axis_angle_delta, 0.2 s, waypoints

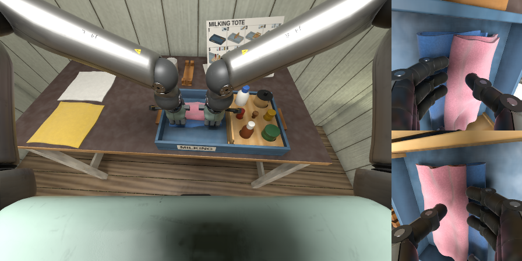R 508 -71 879, 44 -2 -90, -90 5 -44, 25, tips 0 -22 145, 23 21 147, 0 21 147, -23 21 147. L 516 71 876, 45 -3 -89, 89 -5 45, 23, tips 0 21 145, 23 -19 147, 0 -20 147, -23 -19 147. Base. Head 0 58. Camera 124 0 1368, 53 0 -85, 0 -100 0

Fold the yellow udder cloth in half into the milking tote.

right position: -0.8 0.0 0.9; rotation: 0.00 1.00 0.01 0.9; gripper: 3.0; thumb: 0.0 -0.4 0.0; index: 0.0 0.3 0.0; middle: 0.0 0.3 0.0; ring: 0.0 0.3 0.0
left position: -0.9 0.1 1.0; rotation: -0.04 1.00 -0.03 0.8; gripper: 2.6; thumb: 0.0 0.2 0.0; index: 0.0 -0.3 0.0; middle: 0.0 -0.2 0.0; ring: 0.0 -0.2 0.0
base: 0.0 0.0 0.0
